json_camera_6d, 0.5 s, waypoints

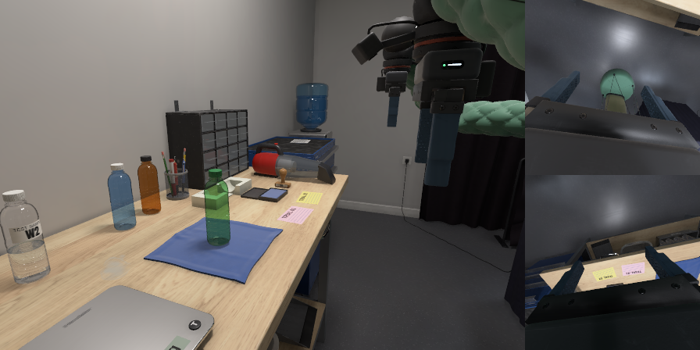R 348 -146 763, 1 97 25, -39 23 -89, 110. L 204 -15 346, 1 97 25, 39 -23 89, 110. Camera 336, -1 -97 -25
{"right": {"position": [0.348, -0.146, 0.763], "rotation": [0.919, 0.088, -0.385, -0.394, 0.235, -0.888], "gripper": 0.110}, "left": {"position": [0.204, -0.015, 0.346], "rotation": [-0.919, -0.088, 0.385, 0.394, -0.234, 0.889], "gripper": 0.110}}

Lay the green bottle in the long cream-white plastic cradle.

{"right": {"position": [0.322, -0.135, 0.759], "rotation": [0.879, -0.039, -0.475, -0.460, 0.194, -0.867], "gripper": 0.110}, "left": {"position": [0.204, -0.015, 0.346], "rotation": [-0.919, -0.088, 0.385, 0.394, -0.234, 0.889], "gripper": 0.110}}
